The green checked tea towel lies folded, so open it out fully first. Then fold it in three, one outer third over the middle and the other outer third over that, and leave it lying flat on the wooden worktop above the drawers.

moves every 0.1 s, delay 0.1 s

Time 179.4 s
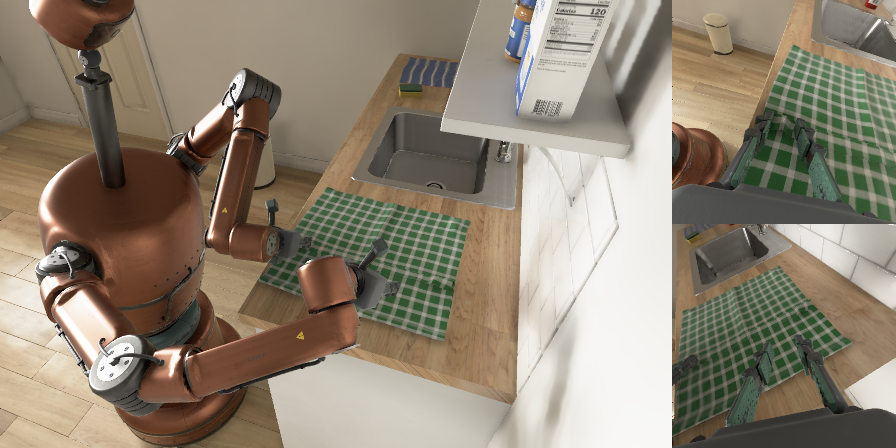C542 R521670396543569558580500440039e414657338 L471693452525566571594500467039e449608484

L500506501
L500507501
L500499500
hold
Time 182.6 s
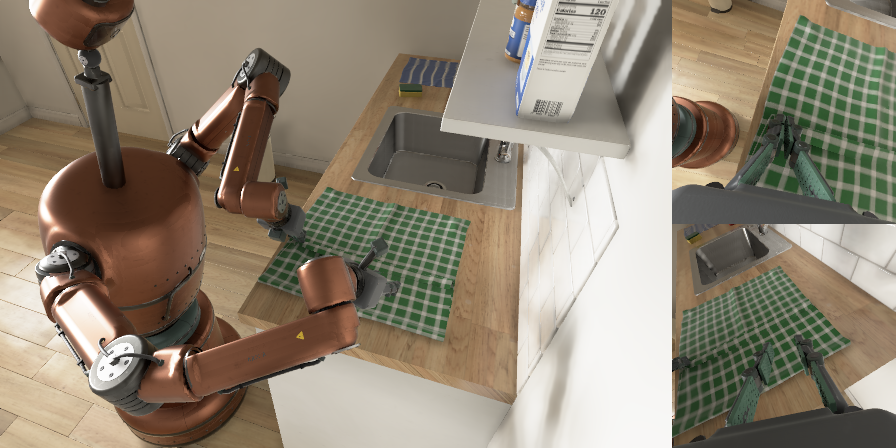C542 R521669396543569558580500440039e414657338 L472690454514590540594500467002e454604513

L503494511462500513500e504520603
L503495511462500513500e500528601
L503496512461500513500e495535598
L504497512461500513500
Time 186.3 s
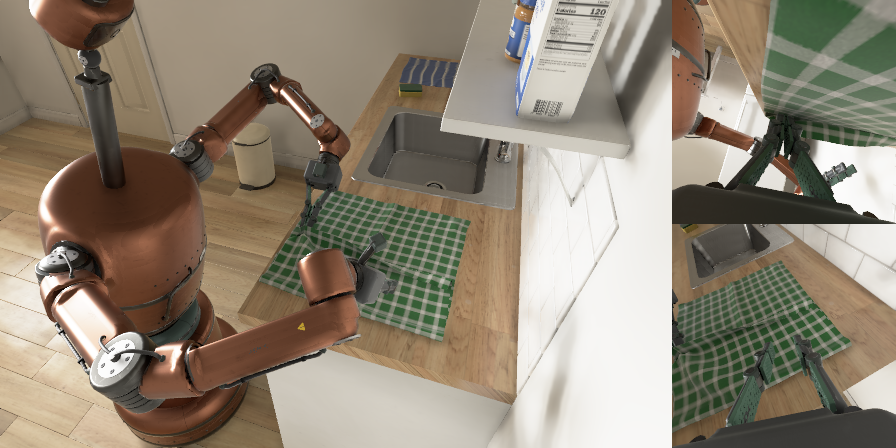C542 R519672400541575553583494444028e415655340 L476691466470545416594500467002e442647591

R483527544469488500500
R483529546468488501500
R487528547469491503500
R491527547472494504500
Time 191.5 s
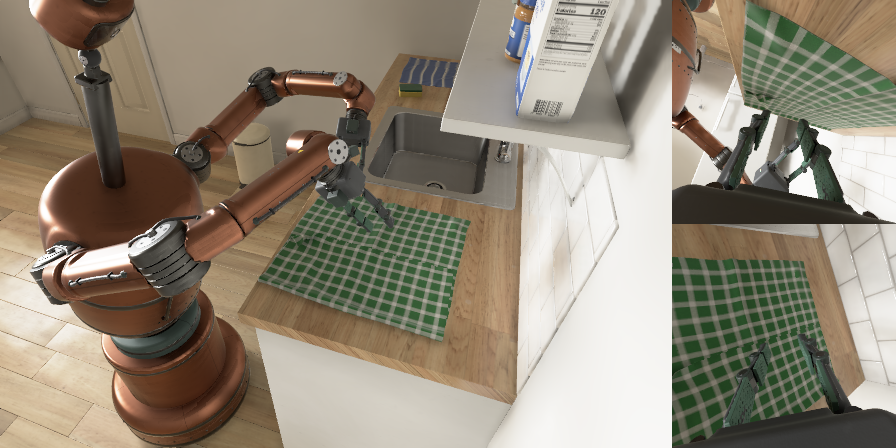C542 R515669446555583507580451465050e425626374 L509674494484554417598502483049e442652592

R420497546507497516500 L583507490508487499500e551514462
R429501552507497516500 L584510483508486499500e551512457
R441505557508498515500 L585512479508486499500e551510450
R460511565508497515500 L585512478508486499500e549506444
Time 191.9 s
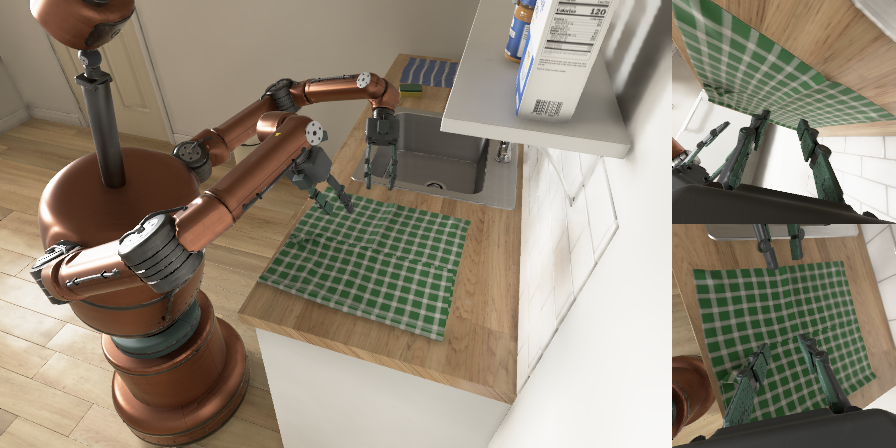C542 R493669461542590515587466464050e424624376 L534677491495561421600503496049e458657579

R479516573508497515500 L586513477508486499500e548505436
R497521579507497515500 L586513477508486498500e546500428
R508524584508497514500 L584512477508487498500e542495417
R515526586508497513500 L573510480507488498500
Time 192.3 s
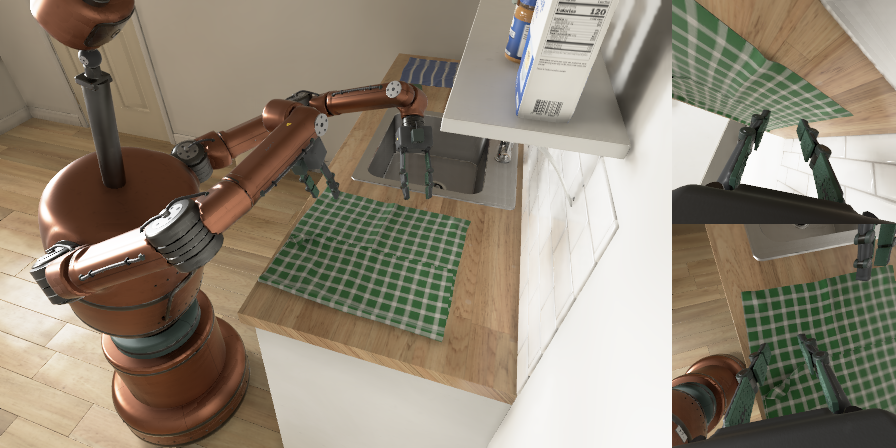C542 R490674484526594523592483465050e432629394 L560681484505566425600502509049e473658558

R517526585508498513500 L558507483506490498500
R516524574507498511500 L537505488
R513519560506499508500 L520502493
R508513538504499504500
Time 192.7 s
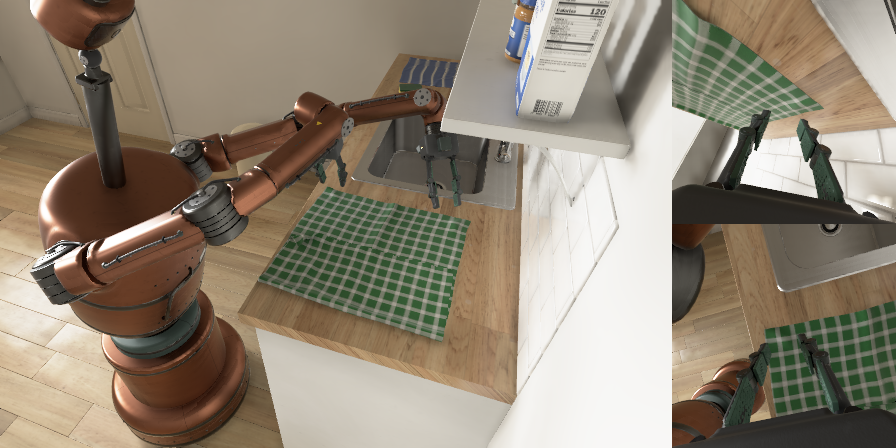C542 R495682508513595530594498466050e436639420 L574683480511569429599501517049e479655537

R504506520
L501498498501499499500
hold
hold
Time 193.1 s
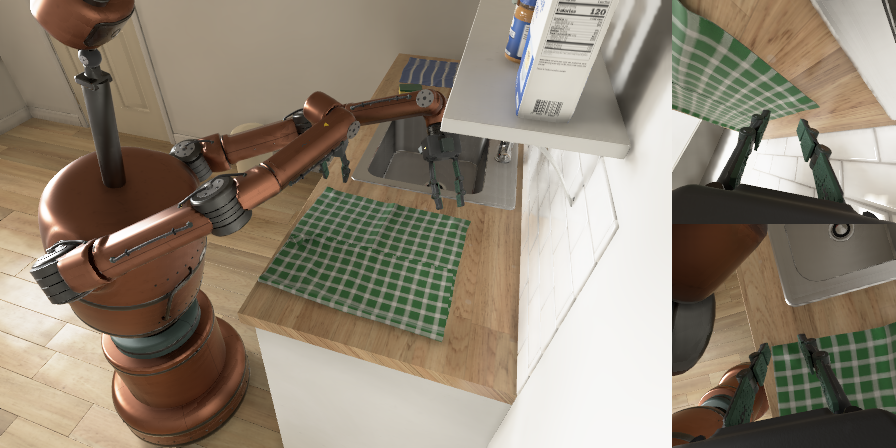C542 R496683513511594532594500467050e435642426 L575683479513570430598500518049e479655536

hold
hold
L499499499
R498498492500499500460
R495496479499498500460
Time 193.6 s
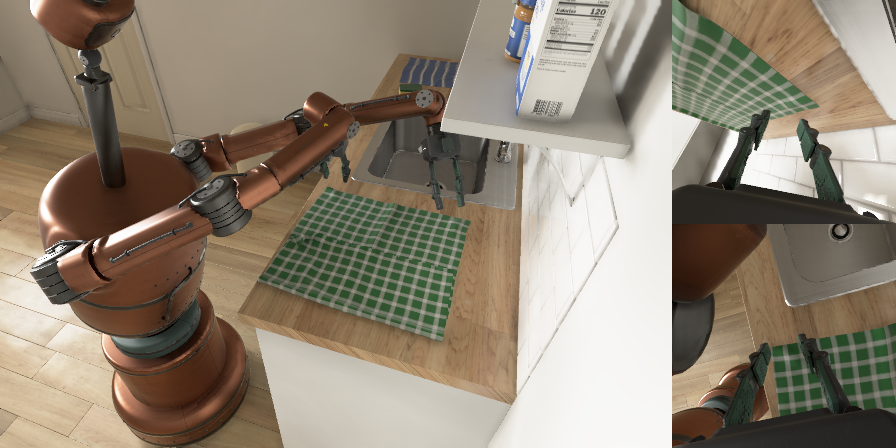C542 R496683513511594532594500467049e435641425 L575683479513570430598500518049e479655536

R491492461497497501460
R487489444496496501460
R484487433495495502463
R483488426494493502500
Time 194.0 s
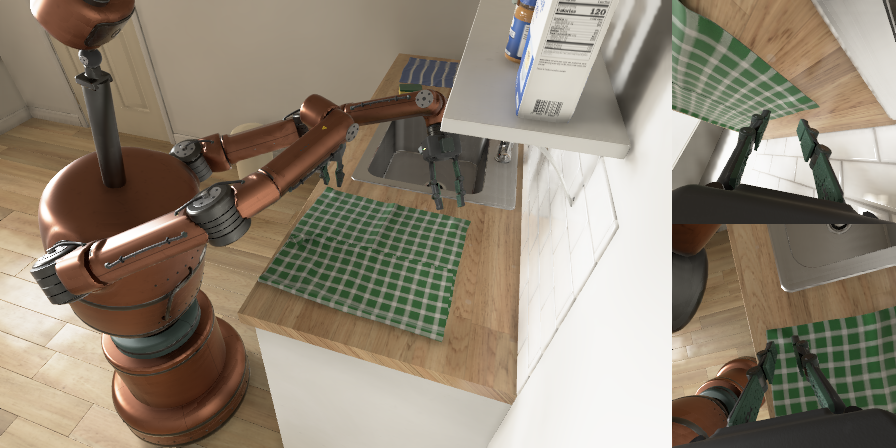C542 R493681499510595530595499470019e436638411 L575683479513570430598500518049e479655536

R482491423493491502500
R482495423492489502500
R482500423490487502500
R482506423489484502500
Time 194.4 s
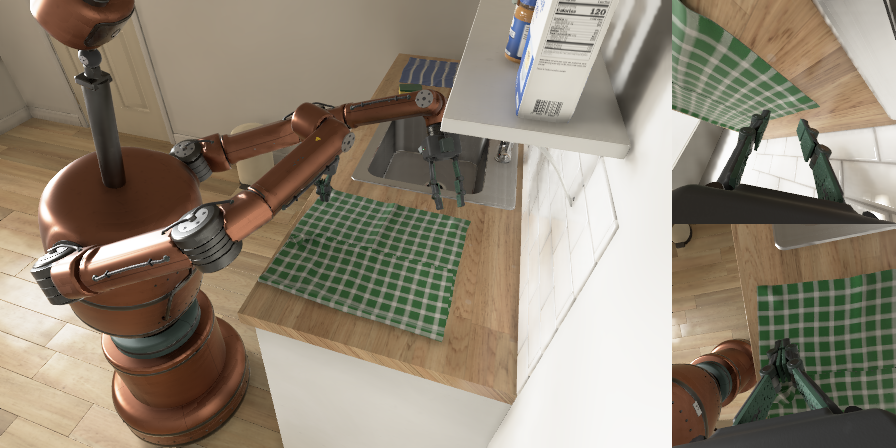C542 R487679476506597523598498480000e435636391 L575683479513570430598500518049e479655536

R482511423488482502500e490498451
R482515423487480502500e487499453
R484515429488480502500
R486513440489482502500
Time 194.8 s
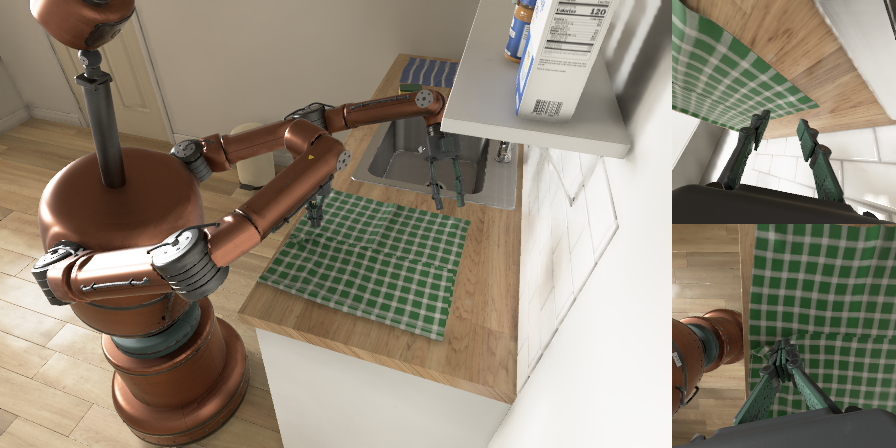C542 R482682453502599512600498500000e431636376 L575683479513570430598500518049e479655536

R490510456492487501500
R494506474
hold
hold
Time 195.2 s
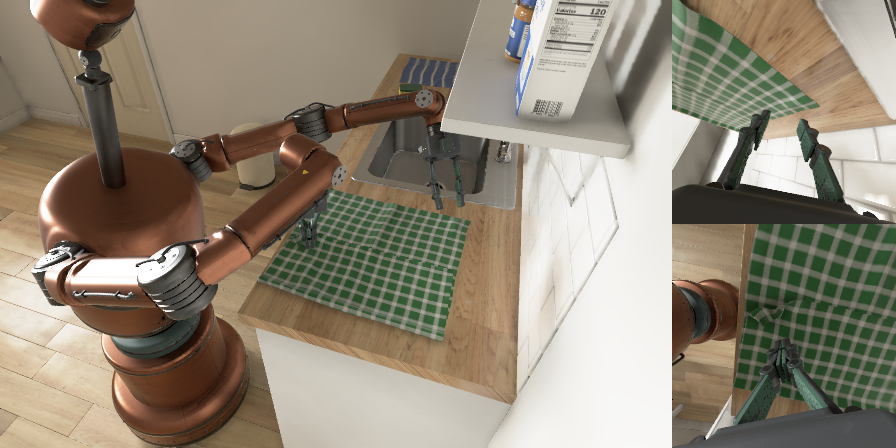C542 R479685442500600506599499511000e428637370 L575683479513570430598500518049e479655536

R499500499
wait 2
R501506503501500501500
R502512505503500501500
R503519510504500501500
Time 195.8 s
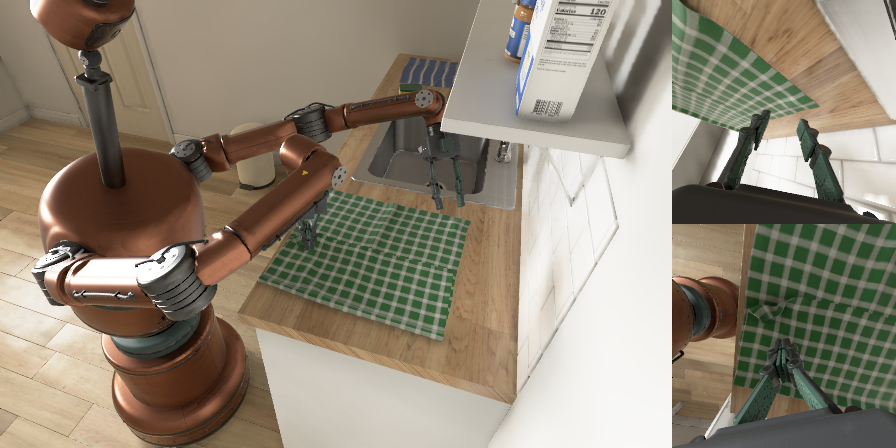C542 R479686442500600506599500511000e429637370 L575683479513570430598500518049e479655536

R503522513505500501500
R501517519
R498510523503500500500
R495504526502500500500
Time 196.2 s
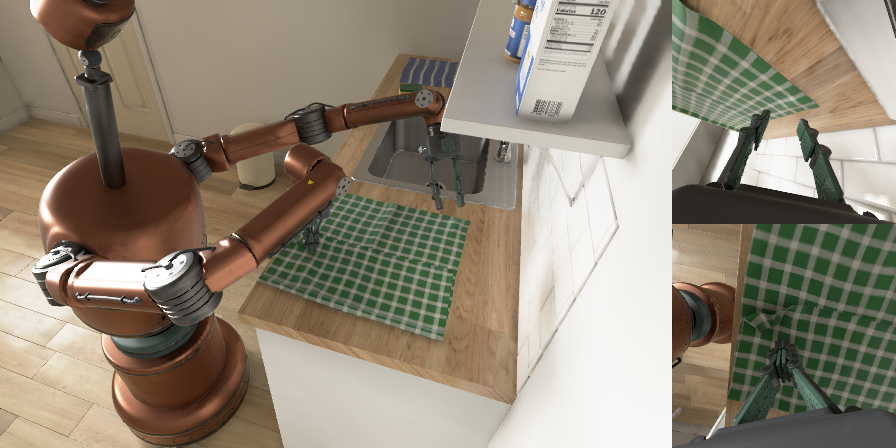C542 R480692446498599510599501511000e431641371 L575683479513570430598500518049e479655536

R492501527
R488499527
R485499526
R482499524
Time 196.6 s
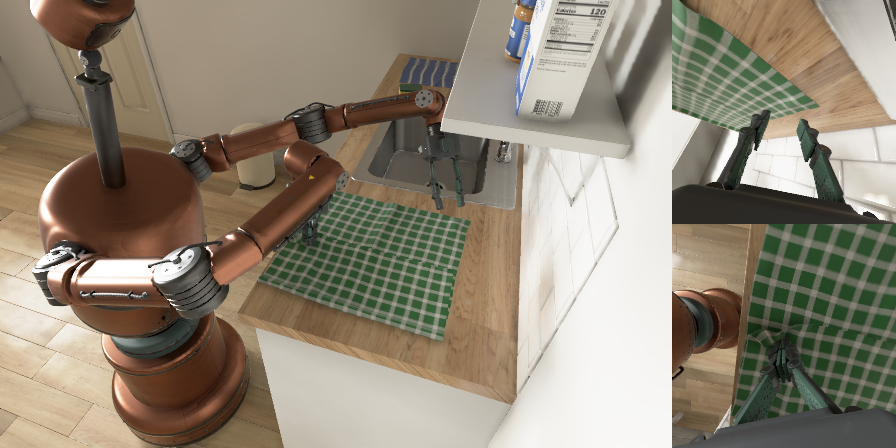C542 R478692455498599511599500511000e433641376 L575683479513570430598500518049e479655536

R481499523
R479499521
R479499521
R484497523
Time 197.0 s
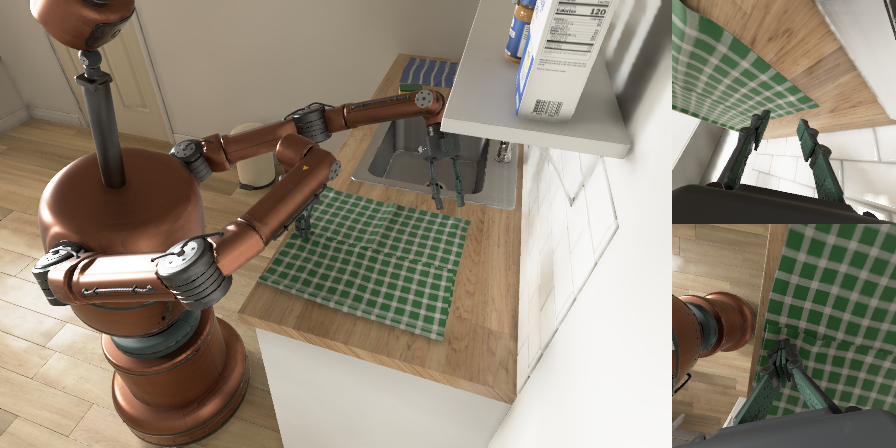C542 R472692462499599511599500511000e433640379 L575683479513570430598500518049e479655536

R491493526501501500500
R500488529502504500500
R508483530505508500500
R515479527507513500500
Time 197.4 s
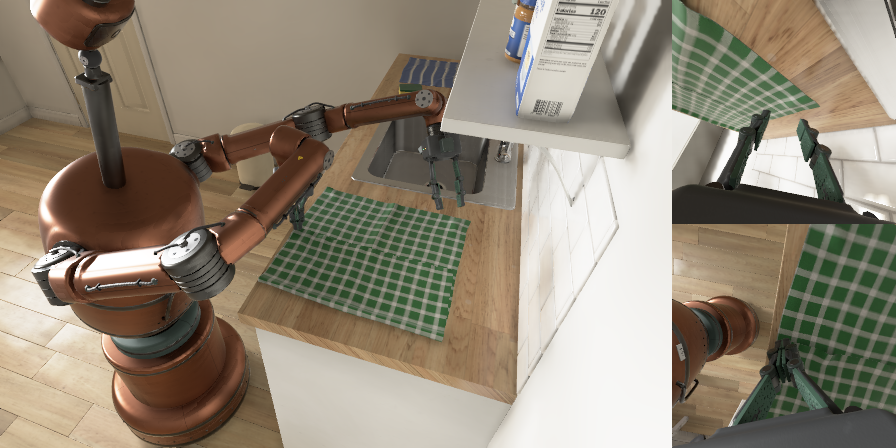C542 R470690470499599512600500509000e434638385 L575683479513570430598500518049e479655536

R518477523509517500500
R517479519509517500500
R514483515508515500500
R509488509
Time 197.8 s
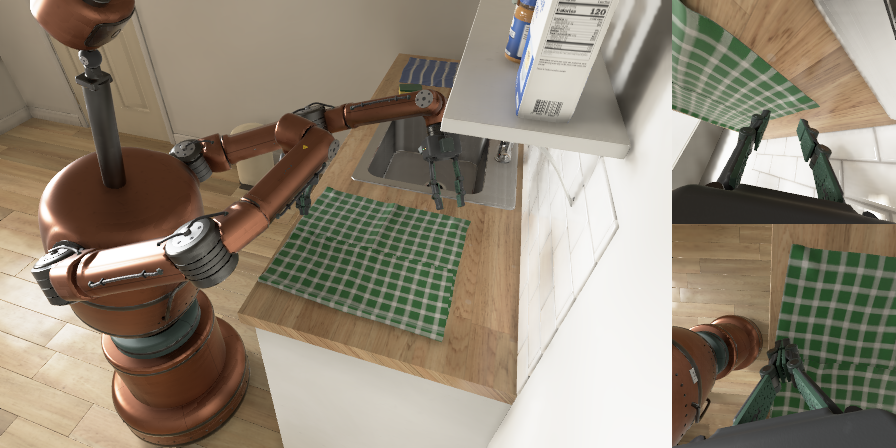C542 R475684477501598520600500493000e435637388 L575683479513570430598500518049e479655536

hold
R502497502502502499500
hold
hold
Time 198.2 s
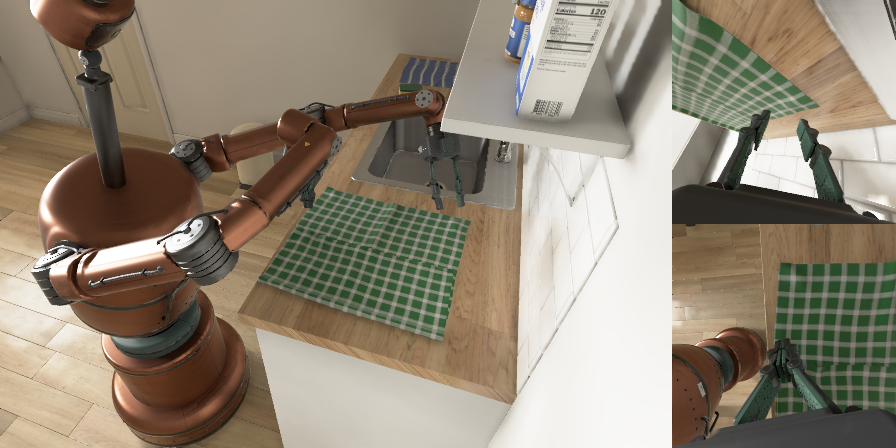C542 R477682479503597524599500487000e435637388 L575683479513570430598500518049e479655536

hold
R504501508500502500540
R510502519501503500540 L500500500
R518503532501505500540 L501501500
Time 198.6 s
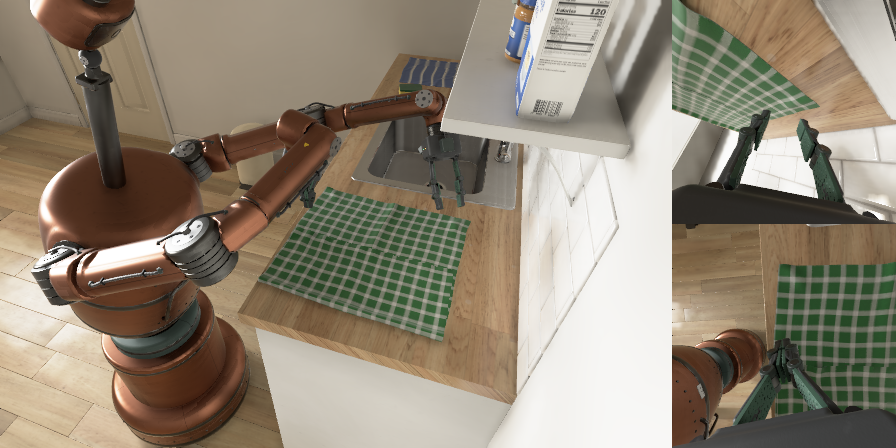C542 R478682479503597524599500486002e435637390 L575683479513570430598500518049e479655536

R524504542502507500540 L501502501
R528505547502508499537 L501502500
R529505549502509499500 L501502500
R530505551502509498500 L501502500
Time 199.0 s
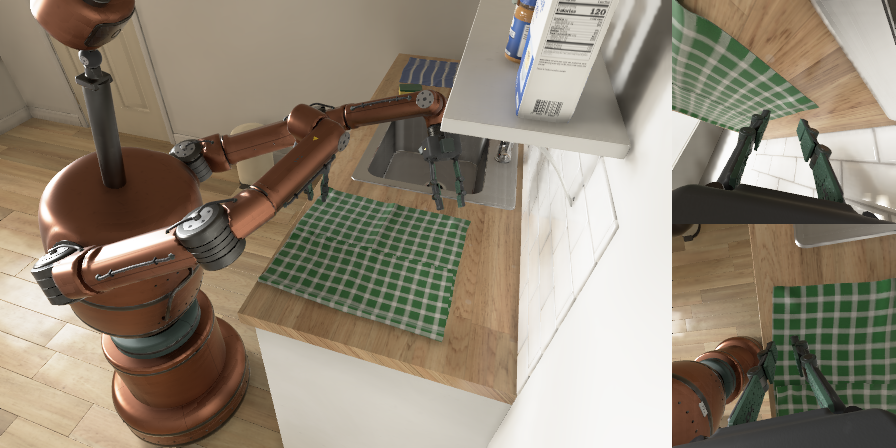C542 R485683491504597526598501479035e437639405 L576684479513570430598500518049e479655535

R530505551502509498500 L501502500
R528505548503509498500 L501502499
R525506543502508498500 L501503499
R518512530502506498500 L500511499
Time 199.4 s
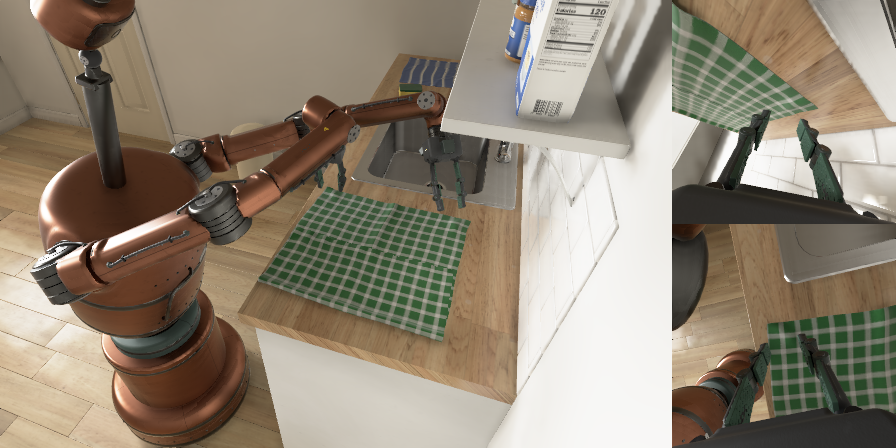C542 R495685506507596527596501470050e435642426 L576685479513570430598500518049e480656534

R510520518 L500519500
R505525507 L499525500
R502526502 L500525500
R501519500 L499520499
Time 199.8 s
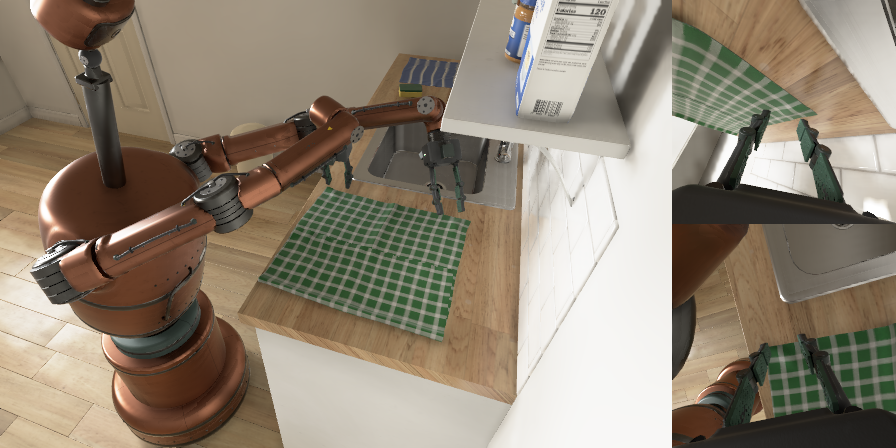C542 R498691512509596527594501467050e436646430 L576690479513570430598500518049e480660537

R499513500 L499513500
L499507500
R499504499500500500490 L499503500500500500460
R501505499500500500490 L498503500500500500490
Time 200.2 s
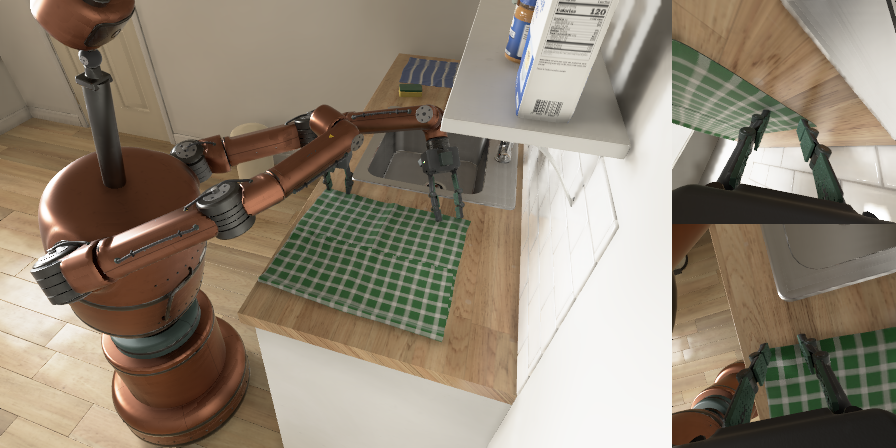C542 R498694512510595528594500467050e436647429 L576694479513570430598500518049e480662539

R504505498500500500490 L496504499500500500490
R506506498500500500490 L494504499500500500490
R507506498499500500490 L493504499500500501490
R508506497499500500490 L492504499500500501490
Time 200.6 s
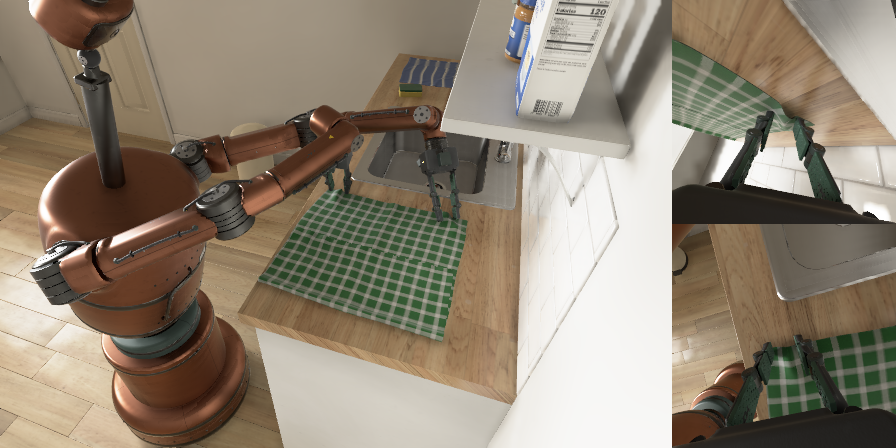C542 R499694512510595528594500466033e436648429 L575694479514569429598499518029e479662543

R507506497499500500490 L492504499500501501490
R507506497499500500490 L492504498500501501490
R507505497499500500490 L493503498501500501491e496498510
R506505498500500500492 L495503498501500501492
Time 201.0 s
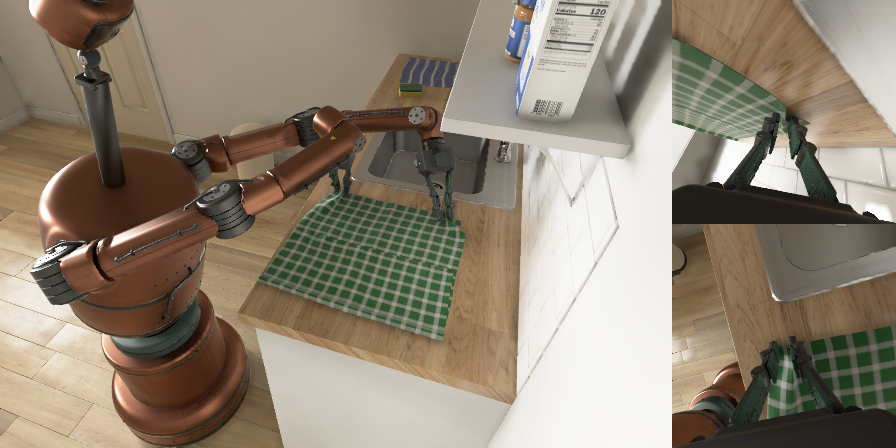C542 R501694511510595528594500466015e436648431 L573694479513569429598499518014e478663546

R504504499500500500494 L496503499501500501494
hold
hold
hold
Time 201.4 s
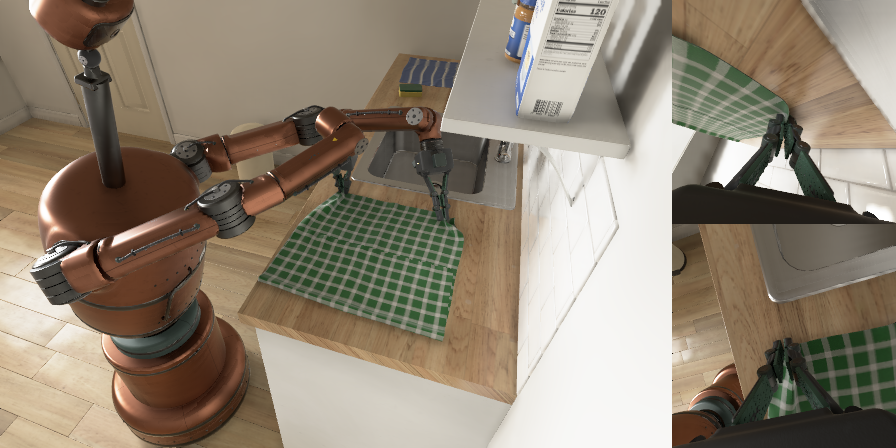C542 R502695511510595528594500466004e436649431 L572695478513570429598500518003e477662548

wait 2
R499491497502499499500 L498491497504500499500
R496478494505499498500 L496479494510500497500
R493463489509499497500 L493465489517501494500
R488452483513500496495 L490455483522502492500
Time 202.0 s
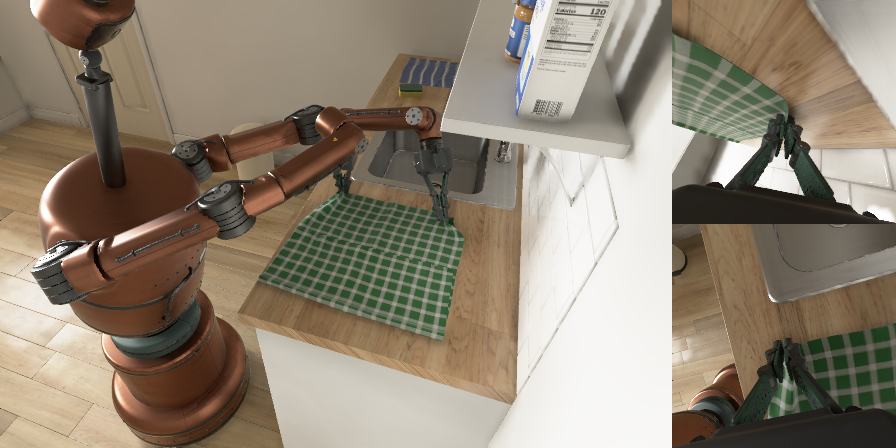C542 R502692510511595530594500467004e437646426 L571692478514573433598498518003e477659547

R486454477516500495500 L487456477526503490500
R485462472517500495500e504490418 L487463473529504489500e500463467
R485471469518499495500 L487470469531504489500e499464462
R483475467519499495500 L486473468531505488500e500466458
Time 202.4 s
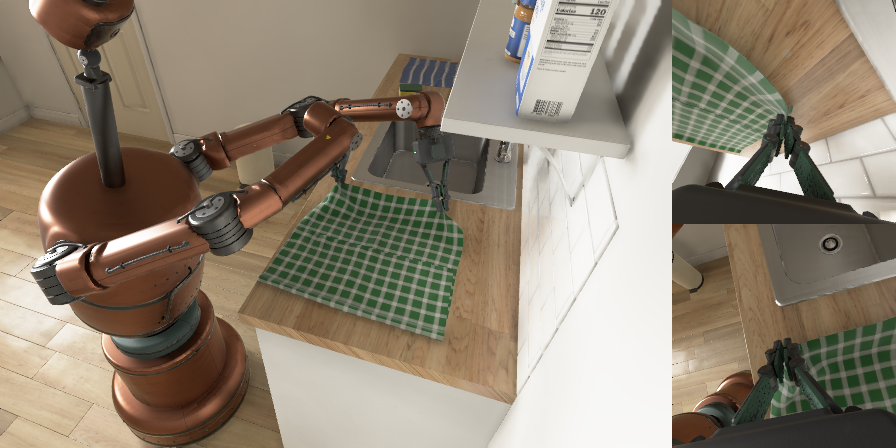C542 R499679504517588544594499466003e438642403 L568680471520586454598483512003e477648538

R482480465519499495500 L485476465531505487500e497470459
R482484463519499494500 L484480464531507486500
R482489461519499495500 L485486463530508485500
R482492460519499495500 L484489461529509485500
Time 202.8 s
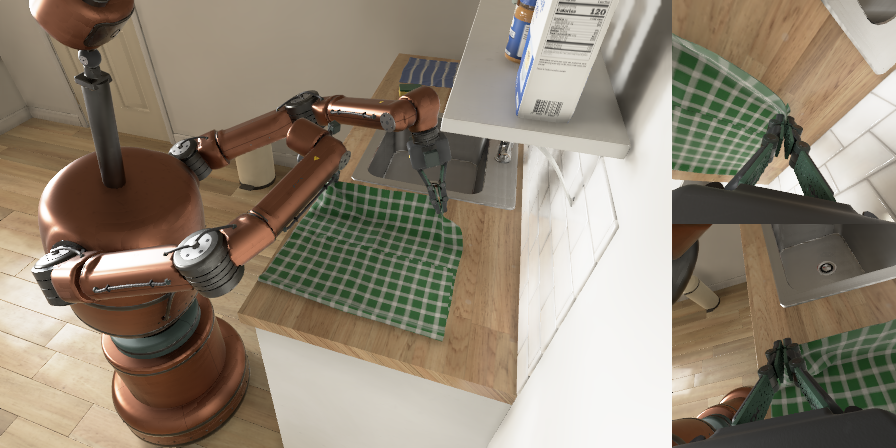C542 R493673493522576561594499467002e435647378 L563673461531593482595468498003e476639525

R482495459519500495500 L483492460529510484500
R482497459519500494500 L483494459528511484500
R482498457518500494500 L483497458528511484500
R481500455518499494500 L482499457527511484500
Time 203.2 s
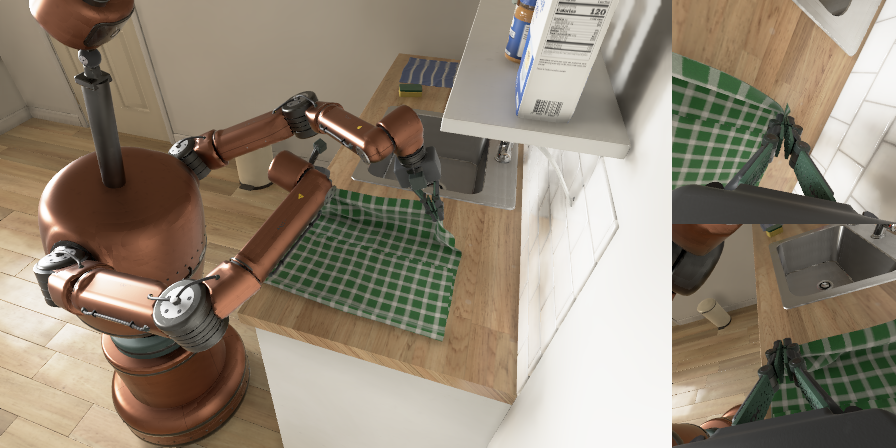C542 R488671481527561575594500466002e429658357 L558671449546588505587456477003e475636513

R480504450517499495500 L481504453526512483500e494495458
R478509445517499495500 L480508448525512483500
R477514441516499496500 L479514444522513483500
R476518438514499496500 L479517442520512484500
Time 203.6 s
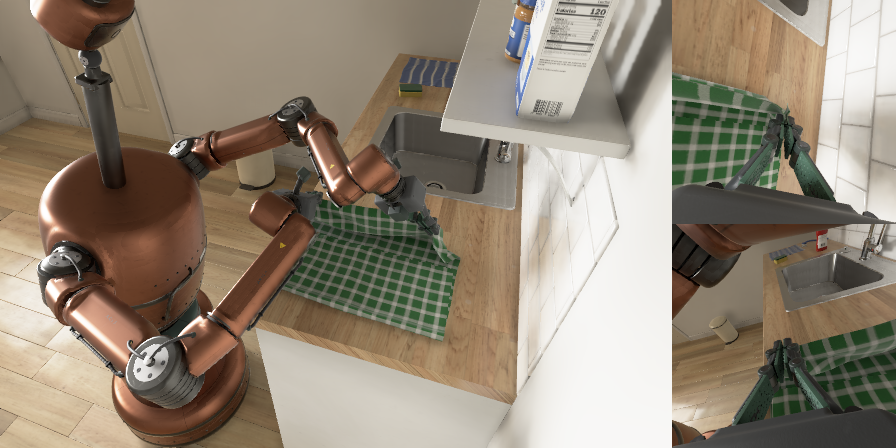C542 R481672466530545584594500467002e417675338 L552672435563575521574451454003e473636500

R475522438511499497500e441554454 L479522442515510487500
R476526441508499497500 L481525444511507491500
R479525449 L485525451
R483522460 L489522461
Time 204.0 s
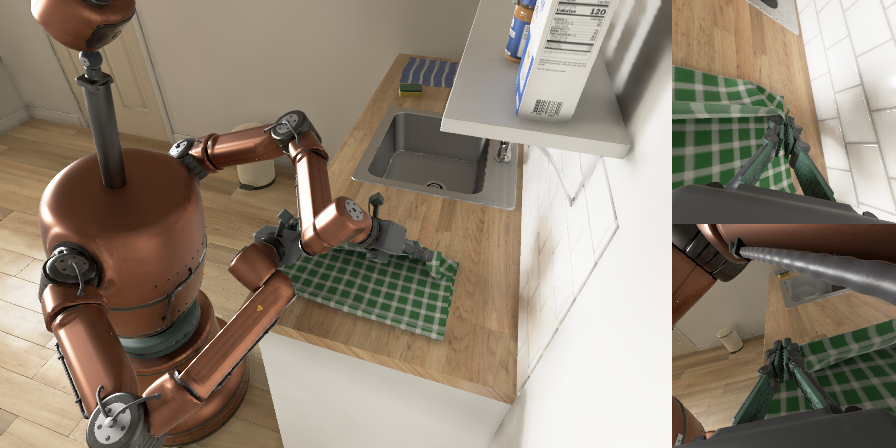C542 R474679447532533589594499467002e398690325 L546678417574562525562451439003e470640484

R489515475 L494515475
R493509488500499501500 L497508488500501499500
hold
hold
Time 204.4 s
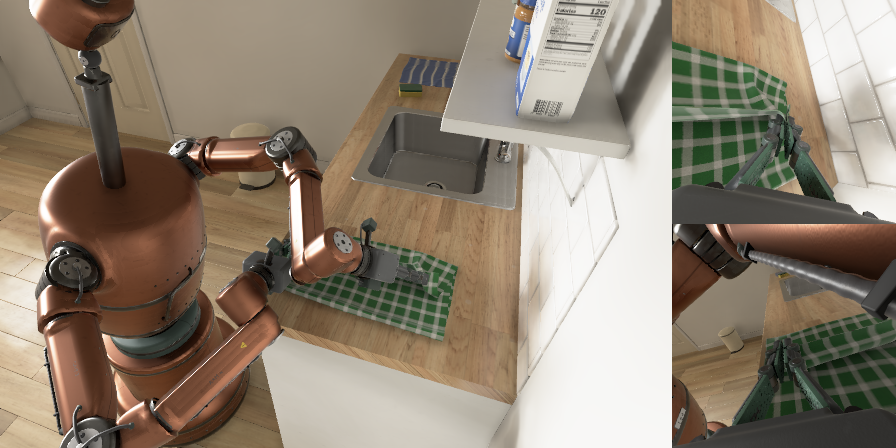C542 R470683438532532589594499467002e392694322 L543683409575560526561451437003e469643478

hold
hold
R499501500499500497500 L500500499502499499500
R498502499499500493500 L499502497505498499500
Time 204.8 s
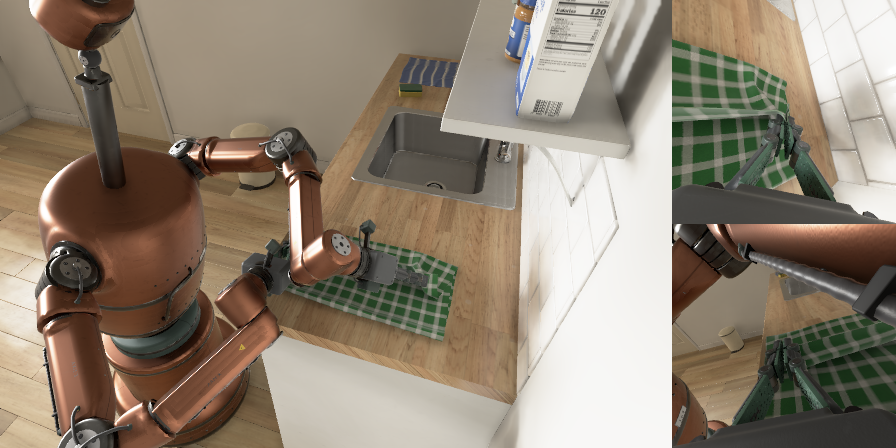C542 R470684438532532589594499467002e391694322 L543683409576560526560451437003e469643478

R498503497498501488500 L497504494509496498500
R498504494498502485500 L495505492512495497500
R498504493497502482500 L494506491514494496500
R498505493497502481500 L493506491515494496500
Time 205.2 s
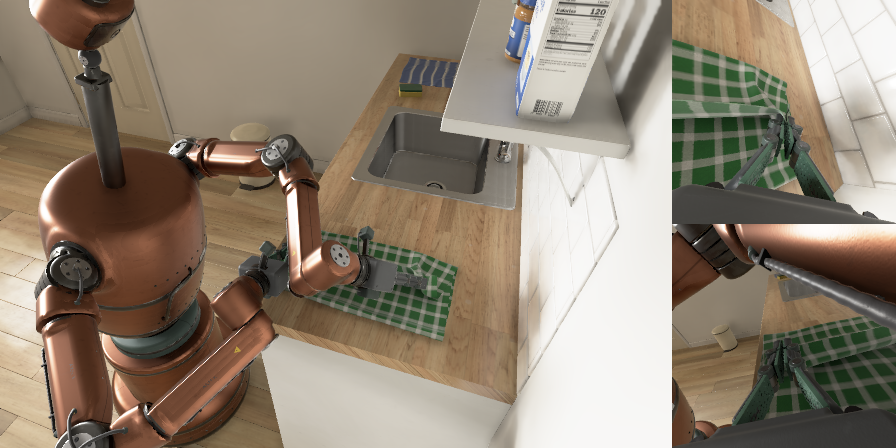C542 R470684437537529588593487465002e387697321 L542685407576556534562455436003e464647468

R499505493497502480500 L493507491515494496500
R499505493497502480500 L493506492514494496500
R499504493497502483500 L494505494511495497500
R499503495498502486500 L495503496507497497500
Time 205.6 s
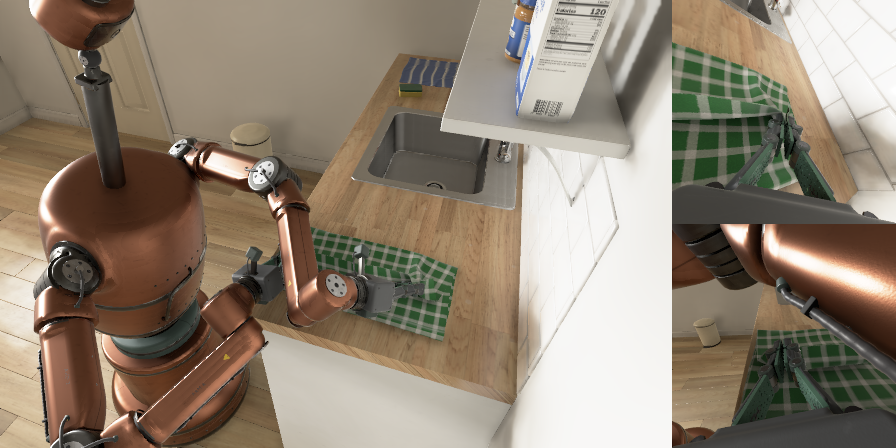C542 R469686434544524586588467464002e382702320 L540687404575547547565463433003e457655455

hold
R500501499499501495500
hold
hold
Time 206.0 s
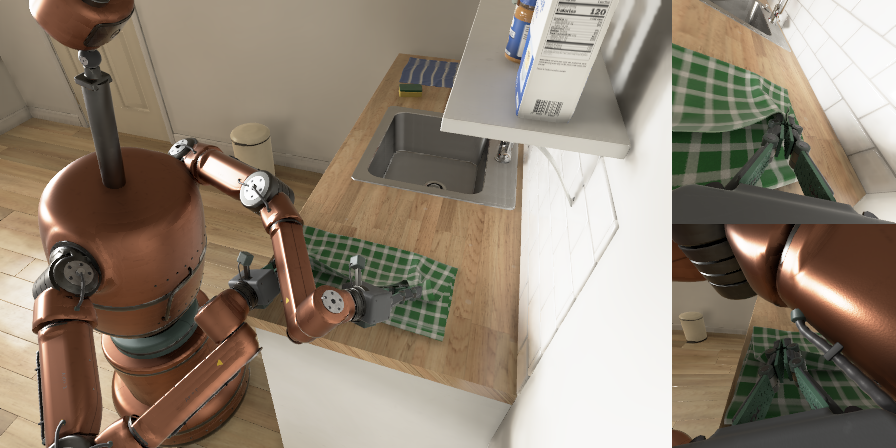C542 R469687433548521585583458464002e380704320 L539688404575543551565465433003e455657453

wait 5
R499500501
hold
hold
L501499499500500500540
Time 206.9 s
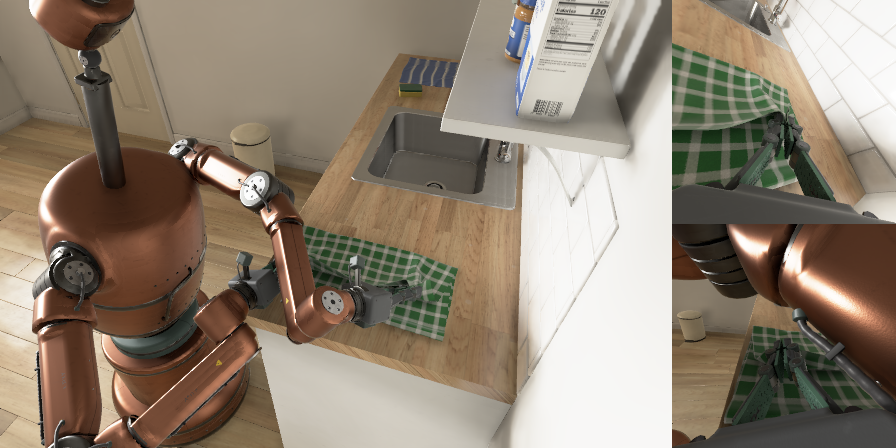C542 R469687433548521585583458464002e380704320 L539688403575543551565465433003e455657453

L502499498500500500540
L503499495498500501540
L502497492494500502540
L499493487487500504535
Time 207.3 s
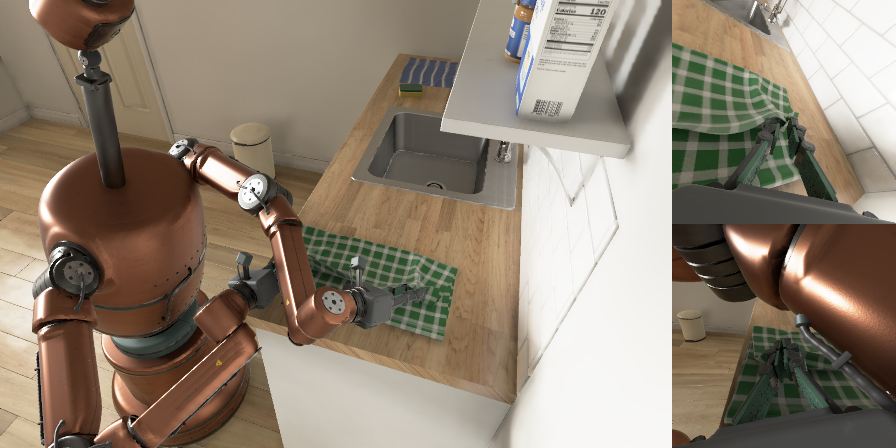C542 R469687433548521585583458464002e380704320 L540687402574544550566464434023e453658451

L495489483480500506500
L492482483474500508500e506469514
R499499501501500501500 L490475486471500510500e512459526
R498500500505499506500 L488468492470501511500
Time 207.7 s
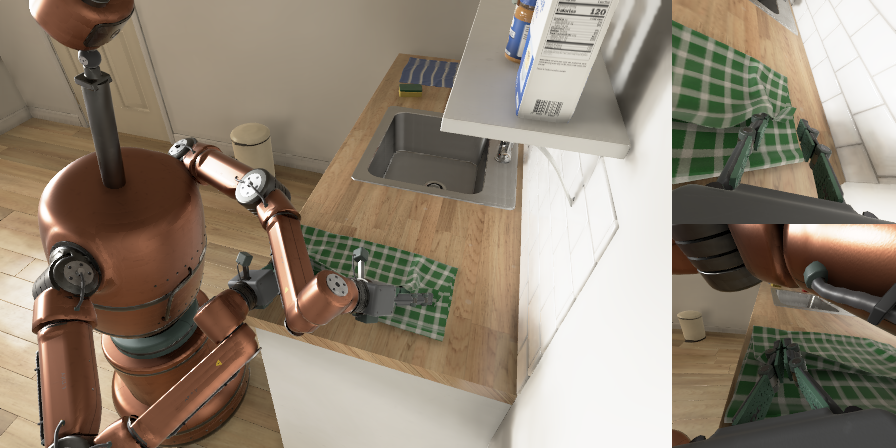C542 R469687433548521585583458464002e380704320 L538683397570560538569455443050e454651453

R497501499509498512500 L486461498470503513500
R495502498513497516500 L486458508474509515500
R494502498514496518539 L486458517478515516500
R494501497512497514500 L487463521483517515500
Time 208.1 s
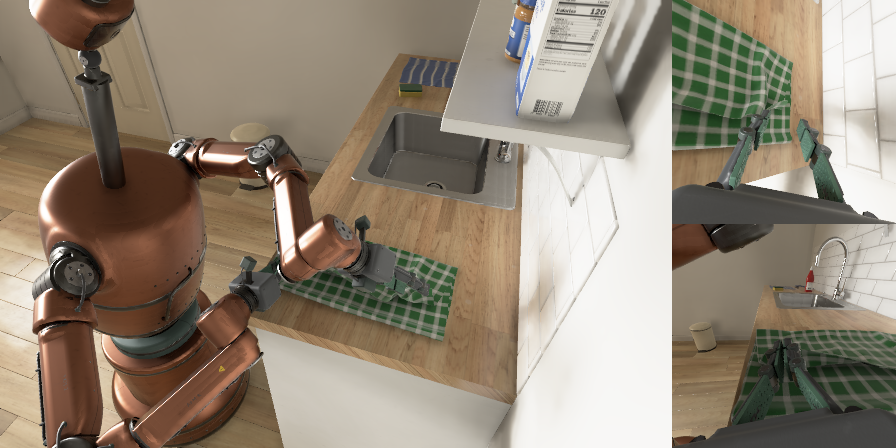C542 R468688433543518588589474462005e379709321 L534672398562577514572451452050e463637471

R494500496508498510500 L489470519488516512500
R492499493505499508500 L493481513492511508500
R491498490502499508500
R490495485501500511500
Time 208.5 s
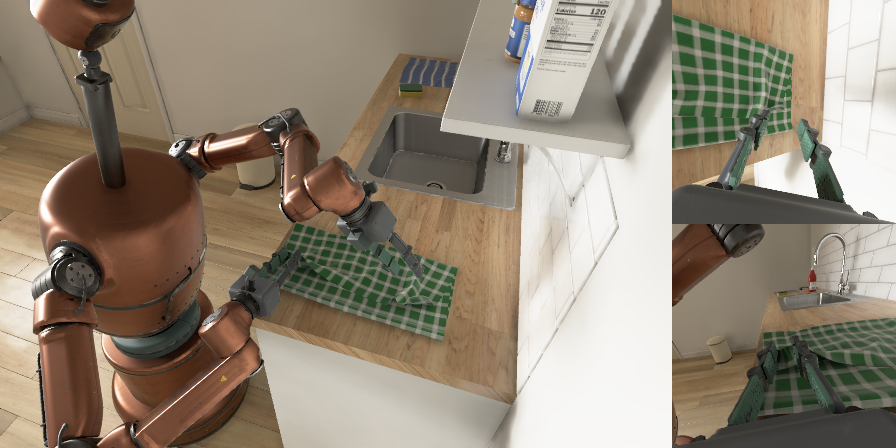C542 R466688431540516590592487462036e377711321 L532665403555584497570452447050e468633487

R491491481499499513500e490471487 L499499502500501501500
R491484479493499514500e496453484
R492478479486498514500
R493473480479497512500
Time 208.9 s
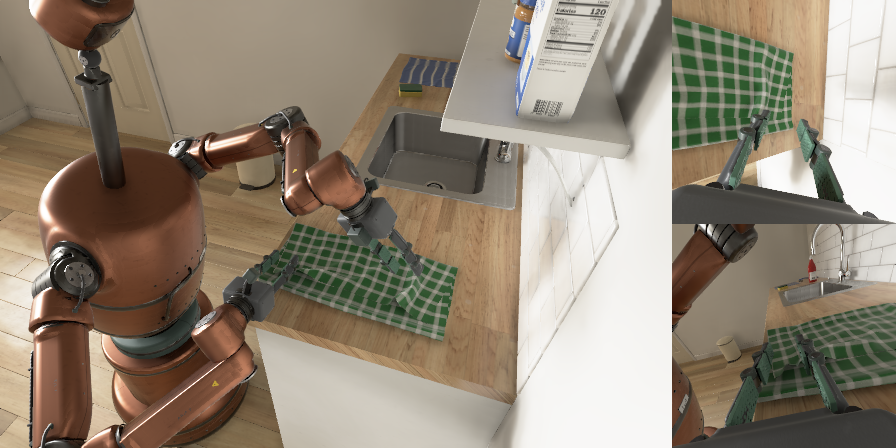C542 R463684425536525590593498463041e375700316 L532664403554584497570453447050e468633487

R494471481476497511500
R495472483477498508500
R496477487481498507500
R497485492
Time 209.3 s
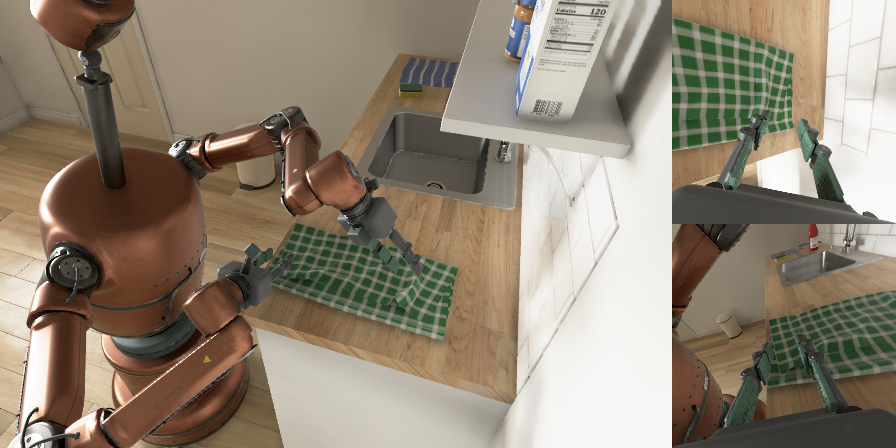C542 R461676420530549582594500466041e380679315 L532664403554584497570453447050e468633487

R499492496
R500497498497500501500
hold
hold
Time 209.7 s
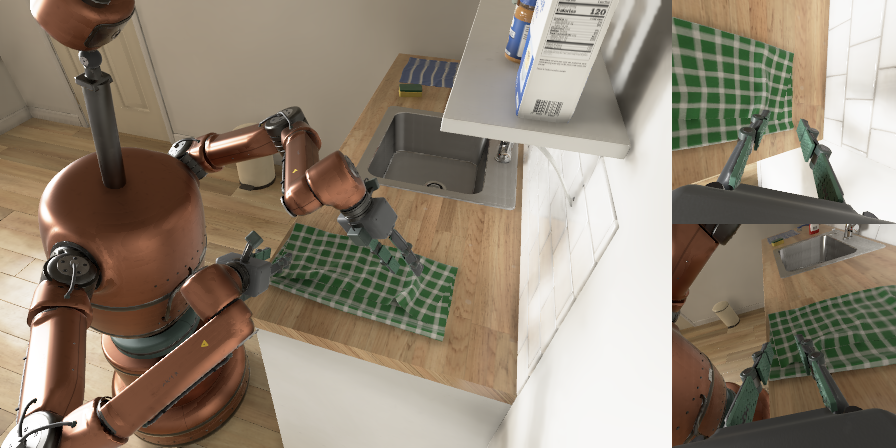C542 R461674418528554580594500467041e382675316 L532665403554584497570453446050e468633487

hold
R500501503497500501475 L503503500495495503467
R501503506493500502500 L506507499489489506500
R503505509488500504500 L510512499481482511500
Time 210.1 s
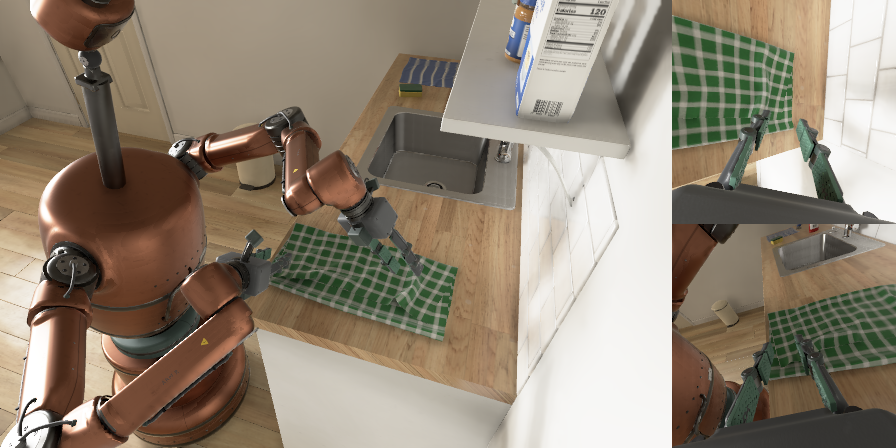C542 R461674419527556578594500467033e383674316 L532665403552585496573453451041e469634487

R504507512483500505500 L513515500476477514500e508511506
R505507512481500506500 L515517500473474515500
R505507513479500506500 L515517500471473516500
R505508513479500506500 L515518499471472516500
